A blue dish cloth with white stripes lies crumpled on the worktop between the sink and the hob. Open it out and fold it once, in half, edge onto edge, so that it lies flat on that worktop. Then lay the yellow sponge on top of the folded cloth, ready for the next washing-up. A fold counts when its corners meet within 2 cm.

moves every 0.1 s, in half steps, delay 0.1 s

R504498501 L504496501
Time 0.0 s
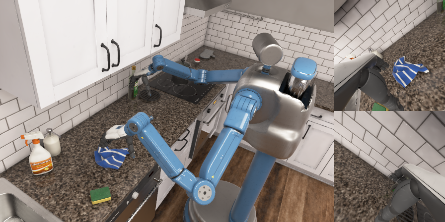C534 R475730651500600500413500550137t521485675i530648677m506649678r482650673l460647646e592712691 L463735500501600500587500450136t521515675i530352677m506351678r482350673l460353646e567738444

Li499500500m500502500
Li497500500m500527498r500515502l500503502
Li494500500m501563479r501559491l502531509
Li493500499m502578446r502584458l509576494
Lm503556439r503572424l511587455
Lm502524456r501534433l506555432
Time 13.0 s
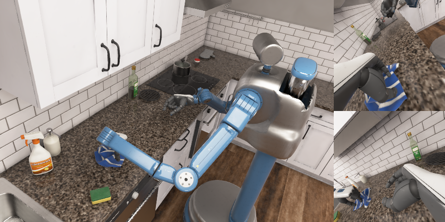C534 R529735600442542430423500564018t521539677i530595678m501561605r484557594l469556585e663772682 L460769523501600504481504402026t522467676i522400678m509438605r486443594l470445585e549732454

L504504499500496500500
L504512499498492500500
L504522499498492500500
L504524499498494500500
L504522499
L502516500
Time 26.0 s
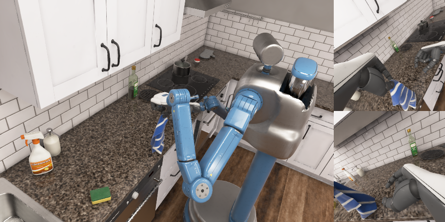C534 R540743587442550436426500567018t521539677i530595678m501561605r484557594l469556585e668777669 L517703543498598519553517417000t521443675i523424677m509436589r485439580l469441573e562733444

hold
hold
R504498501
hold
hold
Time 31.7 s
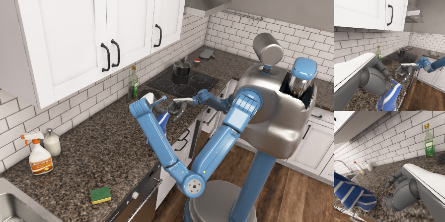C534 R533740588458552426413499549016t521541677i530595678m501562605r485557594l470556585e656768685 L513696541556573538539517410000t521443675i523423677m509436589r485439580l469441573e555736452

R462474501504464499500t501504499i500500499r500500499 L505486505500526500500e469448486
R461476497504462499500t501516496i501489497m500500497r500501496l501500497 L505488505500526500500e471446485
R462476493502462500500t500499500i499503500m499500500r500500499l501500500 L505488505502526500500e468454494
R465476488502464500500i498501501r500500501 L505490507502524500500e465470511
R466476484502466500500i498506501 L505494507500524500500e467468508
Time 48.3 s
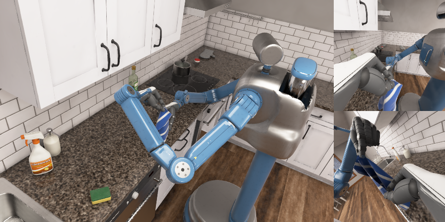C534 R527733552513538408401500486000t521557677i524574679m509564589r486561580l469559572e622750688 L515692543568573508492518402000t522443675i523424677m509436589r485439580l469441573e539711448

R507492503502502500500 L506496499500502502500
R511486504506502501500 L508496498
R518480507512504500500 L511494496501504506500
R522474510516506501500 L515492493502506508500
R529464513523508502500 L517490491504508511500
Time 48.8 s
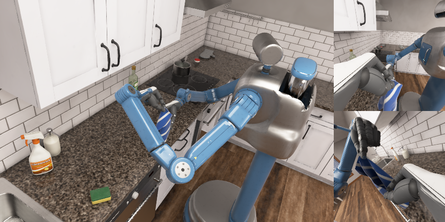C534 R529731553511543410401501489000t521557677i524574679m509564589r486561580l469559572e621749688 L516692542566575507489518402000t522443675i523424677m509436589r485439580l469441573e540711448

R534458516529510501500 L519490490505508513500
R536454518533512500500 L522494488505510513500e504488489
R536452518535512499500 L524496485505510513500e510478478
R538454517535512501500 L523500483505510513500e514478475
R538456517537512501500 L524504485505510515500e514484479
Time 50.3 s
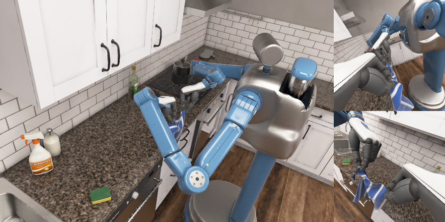C534 R551709567487596474403493523000t521557677i524574679m509564589r486561580l469559572e580690685 L531704533535594505457521412000t522443675i523424677m509436589r485439580l469441573e553710435

R515492503518506499500e481414477 L514514499502504508500e511502494
R511494502512504498500e489440484 L512510500501504504500e506506499
R507496503
hold
hold
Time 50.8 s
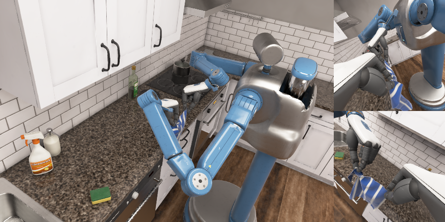C534 R553708568487598485404492526000t521557677i524574679m509564589r486561580l469559572e576671680 L533708532531595506454521414000t522443675i523424677m509436589r485439580l469441573e557711433

hold
hold
hold
hold
hold
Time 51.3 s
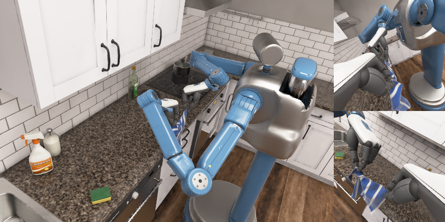C534 R553708568487598485404492526000t521557677i524574679m509564589r486561580l469559572e576671680 L533708532531595506454521414000t522443675i523424677m509436589r485439580l469441573e557711433

hold
hold
L504498501500500502500
hold
hold
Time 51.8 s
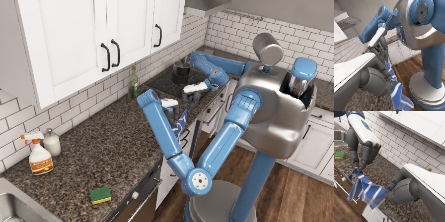C534 R553708568488598485404492526000t521557677i524574679m509564589r486561580l469559572e576671680 L533708533531595506454520414000t522443675i523424677m509436589r485439580l469441573e557711433

hold
hold
hold
hold
hold
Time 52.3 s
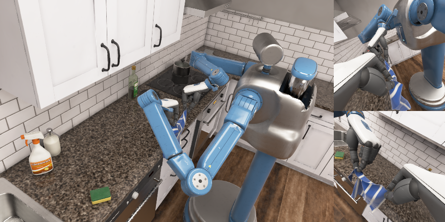C534 R553708568488598485404492526000t521557677i524574679m509564589r486561580l469559572e576671680 L533708533531595506454520414000t522443675i523424677m509436589r485439580l469441573e557711433

hold
hold
hold
hold
hold
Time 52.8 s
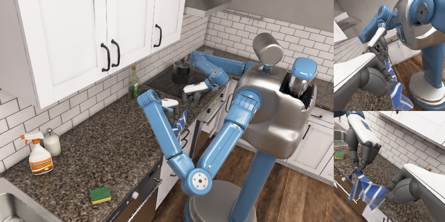C534 R553708568487598485404492526000t521557677i524574679m509564589r486561580l469559572e576671680 L533708533531595506454520414000t522443675i523424677m509436589r485439580l469441573e557711433

hold
hold
hold
hold
hold
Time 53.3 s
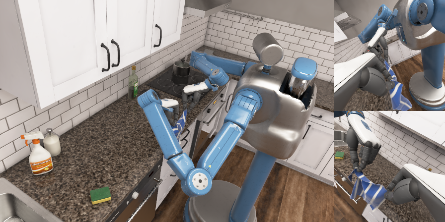C534 R553708568487598485404492526000t521557677i524574679m509564589r486561580l469559572e576671680 L533708533531595506454520414000t522443675i523424677m509436589r485439580l469441573e557711433

hold
hold
hold
hold
hold
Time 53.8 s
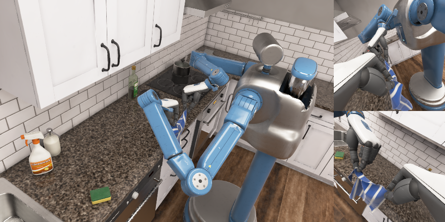C534 R553708568487598485404492526000t521557677i524574679m509564589r486561580l469559572e576671680 L533708533531595506454520414000t522443675i523424677m509436589r485439580l469441573e557711433

hold
hold
hold
hold
hold
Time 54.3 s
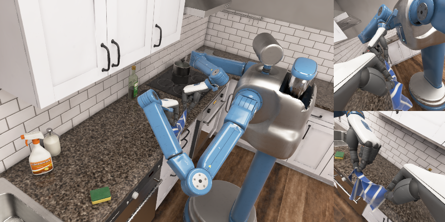C534 R553708568487598485404492526000t521557677i524574679m509564589r486561580l469559572e576671680 L533708533531595506454520414000t522443675i523424677m509436589r485439580l469441573e557711433

hold
hold
hold
hold
hold
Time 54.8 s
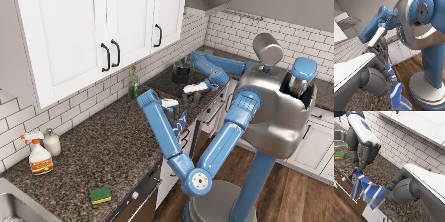C534 R553708568487598485404492526000t521557677i524574679m509564589r486561580l469559572e576671680 L533708533531595506454520414000t522443675i523424677m509436589r485439580l469441573e557711433

hold
hold
hold
hold
hold
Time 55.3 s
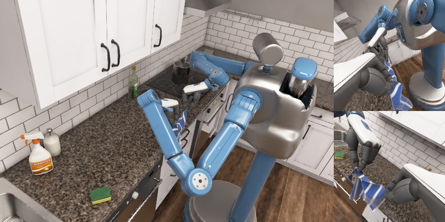C534 R553708568487598485404492526000t521557677i524574679m509564589r486561580l469559572e576671680 L533708533531595506454520414000t522443675i523424677m509436589r485439580l469441573e557711433

hold
hold
hold
hold
hold
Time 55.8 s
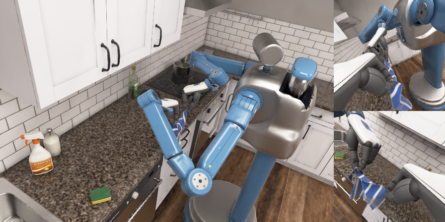C534 R553708568487598485404492526000t521557677i524574679m509564589r486561580l469559572e576671680 L533708533531595506454520414000t522443675i523424677m509436589r485439580l469441573e557711433

hold
hold
hold
hold
hold
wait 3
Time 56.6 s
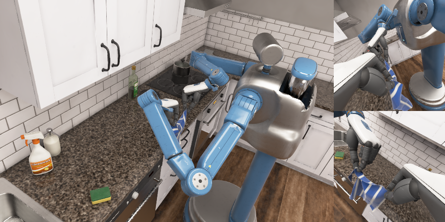C534 R553708568487598485404492526000t521557677i524574679m509564589r486561580l469559572e576671680 L533708533531595506454520414000t522443675i523424677m509436589r485439580l469441573e557711433

hold
hold
hold
hold
hold
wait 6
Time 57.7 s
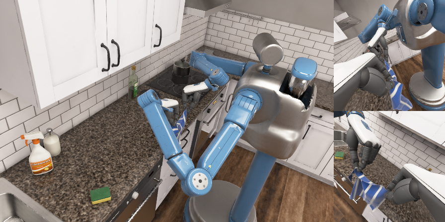C534 R553708568487598485404492526000t521557677i524574679m509564589r486561580l469559572e576671680 L533708533531595506454520414000t522443675i523424677m509436589r485439580l469441573e557711433

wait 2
R502500502e501490506 L502500500500498498500
R502504502e502476508 L504504499497494496500
R503508504e504476509 L504508501497486494500
R501510506e506472511 L504510501497482493500
R502518508e507482515 L506520499494476489500
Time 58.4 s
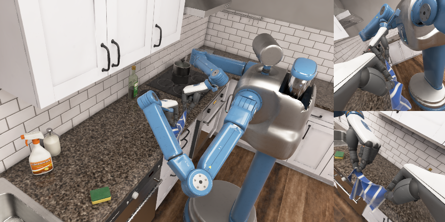C534 R553709568487598485404492526000t521557677i524574679m509564589r486561580l469559572e576667681 L533709533533594506458520411000t522443675i523424677m509436589r485439580l469441573e558712433

R500522508e507486515 L504524499493472485500
R496526513 L501526504493470485500
R493528518 L498528509493474487500
R489534527 L494534520494478491500
R484538536 L488538531495484495500
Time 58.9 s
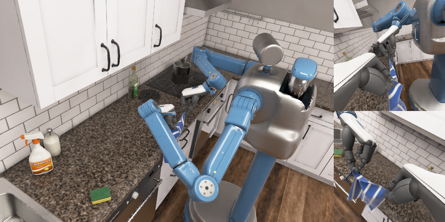C534 R552715570487598485404492526000t521557677i524574679m509564589r486561580l469559572e578665685 L533715533542590510481519404000t522443675i523424677m509436589r485439580l469441573e566719431

R477542547 L478542543497490496500
R470544555e535520552 L467544551499494496500
R460544559500502500500 L458544557499496496500e456488523
R456542559502504500500 L452542558497498496500e443492529
R456542557502504500500 L450540557499498496500e438500536
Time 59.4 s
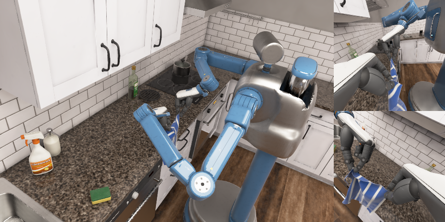C534 R545726581488598485404492526000t521557677i524574679m509564589r486561580l469559572e585671697 L527725543547587511492516402000t522443675i523424677m509436589r485439580l469441573e561717434

R455530551500504500500e527510535 L447528553499498496500
R455534553500504500500e529514535 L447532555499496494500
R452538556500506500500e526516530 L444536560498496492500
R446538559500506500500 L441538562497498493500e445538586
R445544562502506498500 L439540563497498493500e443530584
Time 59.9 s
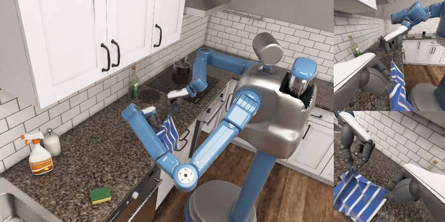C534 R531737597489599487405494530000t521557677i524574679m509564589r486561580l469559572e593675707 L512736559555583508494513401000t522443675i523424677m509436589r485439580l469441573e546721448

R442538560500506500500 L435534563497498493500e447522586
R442538558500506500500 L434536562497498494500
R442536556 L436534559
R439536554 L433532556498500500500
R437536553500502502500e509520506 L431530554
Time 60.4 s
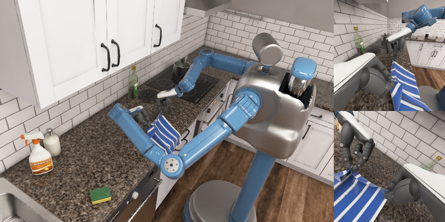C534 R515748612491599488406496533000t521557677i524574679m509564589r486561580l469559572e598679712 L495747575562578506496510401000t522443675i523424677m509436589r485439580l469441573e533728471

R433536552e502512500 L429528554500500502500
R430534550e499516496 L427528553
R432534548e497520493 L430526550
R441528542e497518493 L437522545
R452524536e497516493 L448518538
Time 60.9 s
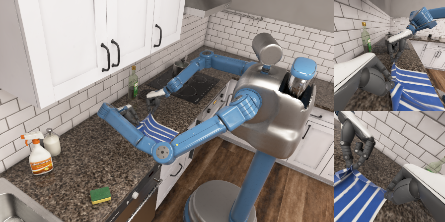C534 R497758625492599489406496534000t521557677i524574679m509564589r486561580l469559572e599683713 L476755588563577505496511401000t522443675i523424677m509436589r485439580l469441573e523728494

R465516527 L463512528
R475512519 L473506519
R487504509 L486502511
R496500503
hold
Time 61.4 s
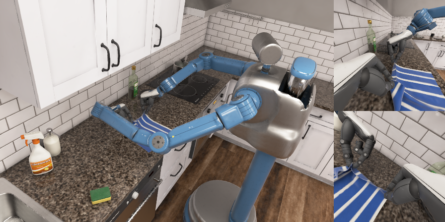C534 R488763632491599488406496534000t521557677i524574679m509564589r486561580l469559572e599685712 L466759595563578505496510401000t522443675i523424677m509436589r485439580l469441573e518724506

hold
R504498499 L502496502
L502496502
hold
hold
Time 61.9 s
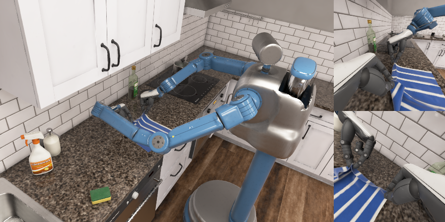C534 R487763632491599488406495534000t521557677i524574679m509564589r486561580l469559572e599685712 L466760595562578505496510401000t522443675i523424677m509436589r485439580l469441573e518724506

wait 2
L500498500t504467485i506533484
L496498501t502483493i503517492m500502504r500501502l501501502
L496496501t500508499i499492499m500501506r501504507l501503508
L496496501t499523501i497477501m499500510r500502509l501503510
L496496501t500526502i498474502m500501507r500502507l501502508
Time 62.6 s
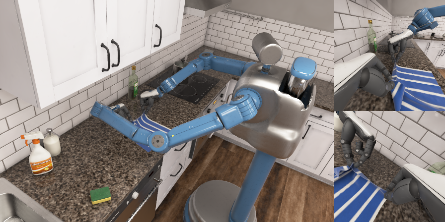C534 R487763631490599488406495534000t521557677i524574679m509564589r486561580l469559572e599685712 L465760595562578505496510401000t522445674i523422676m509437594r486442584l469443577e518724507

L496496503t499519502i498481502m500500504l501501505
L496490503498498502500t500506501i500495500m500500503r500500503
L494482503499496506500m500500503r500500503
L489468504498494513500t500499500r500500503
L483458505498492519500i500501500m500500503r500500503
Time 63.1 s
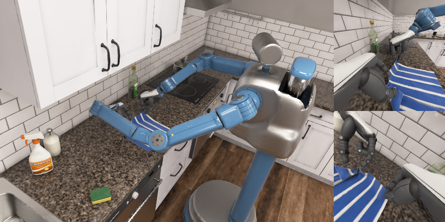C534 R487763631491599488406495534000t521557677i524574679m509564589r486561580l469559572e599685712 L462758596560580506497510401028t521468677i522399678m509438602r486442592l470445584e517722508

L478450500496490523500m499500503r500500502
L477450494497488527500
L480458481498486531500m500500502
L486466470498486533500
L490472459497486535500m500500501
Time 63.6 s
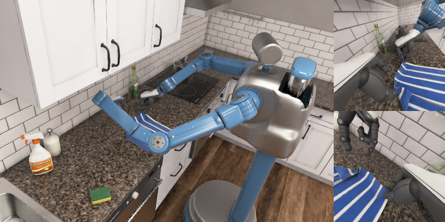C534 R487763632491599488406495534000t521557677i524574679m509564589r486561580l469559572e599685712 L455748594539592508505506400027t521467677i522399678m509438605r486443594l470445585e517719499

L494476456497486535500
L494482458498486531500e519492431
L495486464499488525500
L497488474499492518500
L499490486498494513500
